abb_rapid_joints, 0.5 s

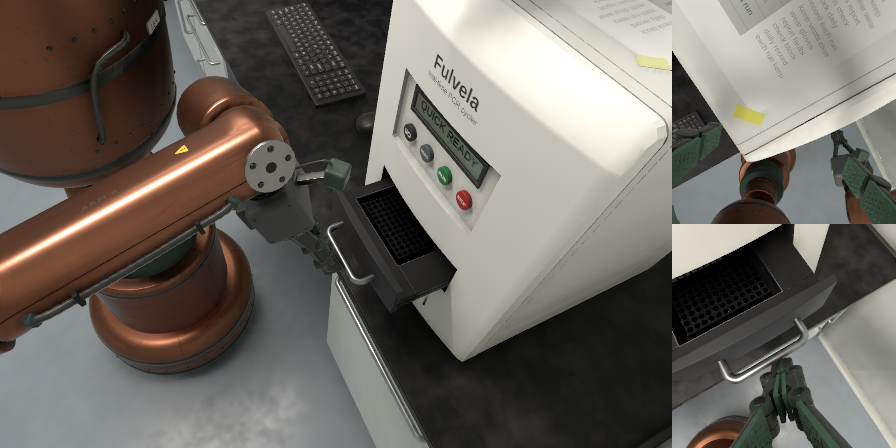R joints 61 60 -50 107 -115 79 -154, 597 -181 957, 40 10 -91, 47 -88 11, 0. L joints 118 29 -63 54 105 -115 57, 644 21 1319, 0 0 -100, 0 -100 0, 138. Torso joints 406. Camera 692 -489 1497, -16 56 -81, 94 34 5
T_ROB_R: MoveAbsJ [60.5,60.4,-49.7,106.9,-114.6,79.0,-153.6], vmax, fine, tool0;
T_ROB_R: g_MoveTo 0.0;
T_ROB_L: MoveAbsJ [117.5,28.6,-63.1,54.2,105.2,-115.2,57.2], vmax, fine, tool0;
T_ROB_L: g_MoveTo 138.0;
Set_torso [405.5];

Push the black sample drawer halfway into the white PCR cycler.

T_ROB_R: MoveAbsJ [62.2,57.4,-50.4,103.7,-115.5,79.2,-153.8], vmax, fine, tool0;
T_ROB_R: g_MoveTo 1.5;
T_ROB_L: MoveAbsJ [117.5,28.6,-63.1,54.1,105.2,-115.2,57.2], vmax, fine, tool0;
